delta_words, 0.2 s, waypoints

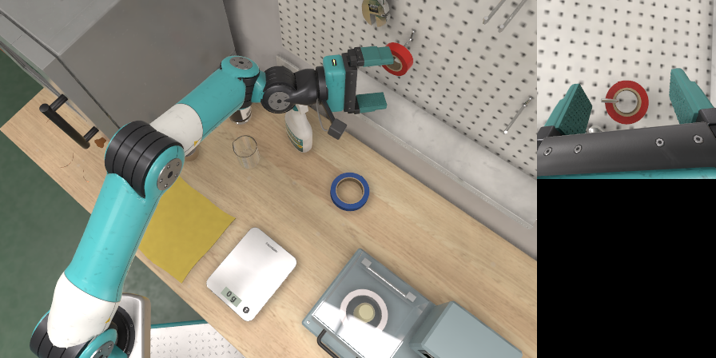R 144 719 452, 100 1 7, 1 95 -32, 92. Camera 2162, -8 93 35, 100 9 0

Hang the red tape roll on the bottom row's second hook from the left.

R left 21 down 6 near 25 tipnear 6 ccw 1 tipleft 4
